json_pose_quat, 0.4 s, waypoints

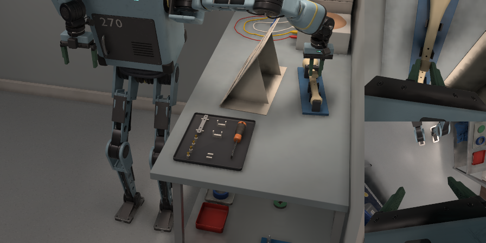R 278 -111 203, 0 0 -100, 0 100 0, 110. L -66 748 97, 0 0 -100, 15 -99 0, 25. Base. Camera 1792 782 1060, -79 -26 -55, -29 96 -2
{"right": {"position": [0.278, -0.111, 0.203], "rotation": [0.001, 0.000, 1.000, 0.001], "gripper": 0.110}, "left": {"position": [-0.066, 0.748, 0.097], "rotation": [0.001, -0.997, -0.077, 0.002], "gripper": 0.025}, "base": [0.000, 0.000, 0.000]}

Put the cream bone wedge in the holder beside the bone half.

{"left": {"position": [-0.072, 0.747, 0.097], "rotation": [0.000, -0.997, -0.080, 0.006], "gripper": 0.020}}
